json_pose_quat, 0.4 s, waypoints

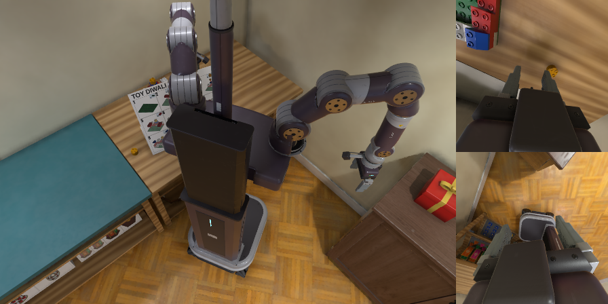R 146 -489 131, 0 0 -100, -94 -34 0, 94. L 473 397 89, -1 0 -100, 95 -30 -1, 46. Base. Camera -558 -217 1148, 51 20 -83, 38 -93 0
{"right": {"position": [0.146, -0.489, 0.131], "rotation": [0.001, -0.819, 0.574, 0.001], "gripper": 0.094}, "left": {"position": [0.473, 0.397, 0.089], "rotation": [0.004, -0.807, -0.591, 0.003], "gripper": 0.046}, "base": [0.000, 0.000, 0.000]}

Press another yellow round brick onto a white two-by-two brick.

{"left": {"position": [0.528, 0.360, 0.049], "rotation": [0.002, -0.865, -0.503, 0.001]}}
